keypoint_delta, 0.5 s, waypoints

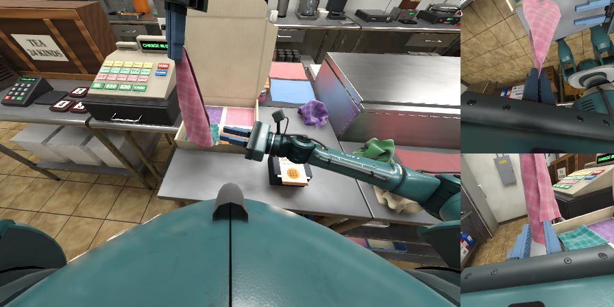R -13 319 324, -95 0 30, 30 0 95, 22. L -111 119 350, -23 94 -25, 74 0 -68, 2. Base. Head 0 52. Camera 495, 0 79 62, 100 0 0

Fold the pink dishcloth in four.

R500500500 L500500500497500503503500497 B500500500 E499500
